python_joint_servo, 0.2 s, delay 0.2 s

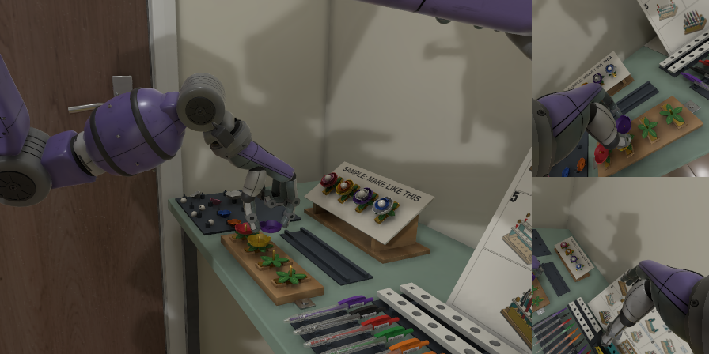R joints 89 43 -38 115 64 -102 35, 493 -163 372, 0 0 -100, 95 30 0, 96, tips 15 -12 123, 21 106 124, 4 106 125, -13 107 122. L joints 31 23 -25 117 12 -82 25, 461 130 68, 0 0 -100, -99 13 0, 22, tips 15 -21 124, 15 -72 125, 7 -44 73, -10 -40 64. Torso joints 480. Base. Camera 83 -458 339, 51 82 -27, 85 -53 1
right.servo_j([1.547, 0.759, -0.655, 2.005, 1.120, -1.775, 0.606])
right.gripper.move(0.096)
right.move_thumb(0.015, -0.012, 0.123)
right.move_index(0.021, 0.106, 0.124)
right.move_middle(0.004, 0.106, 0.125)
right.move_ring(-0.013, 0.107, 0.122)
left.servo_j([0.538, 0.400, -0.433, 2.043, 0.203, -1.428, 0.442])
left.gripper.move(0.022)
left.move_thumb(0.015, -0.021, 0.124)
left.move_index(0.015, -0.072, 0.125)
left.move_middle(0.007, -0.044, 0.073)
left.move_ring(-0.010, -0.040, 0.064)
torso.move(0.480)
base.move(0.000, 0.000, 0.000)

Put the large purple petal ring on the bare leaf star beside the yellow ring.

left.servo_j([0.521, 0.337, -0.503, 2.057, 0.109, -1.452, 0.484])
left.gripper.move(0.020)
left.move_thumb(0.015, -0.022, 0.124)
left.move_index(0.015, -0.071, 0.124)
